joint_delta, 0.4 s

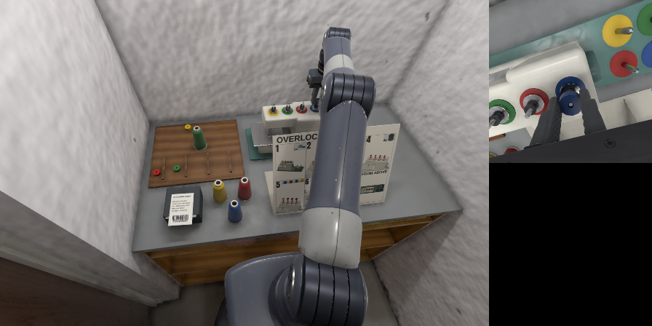R joints 19 72 21 0 87 163, 695 -223 225, 0 0 -100, -4 -100 0, 25. Torso joints 591. Base. Head -7 54. Camera 15 143 818, 58 -7 -81, -13 -99 0

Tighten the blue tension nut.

R500504499499498214512 B500500500 E500500
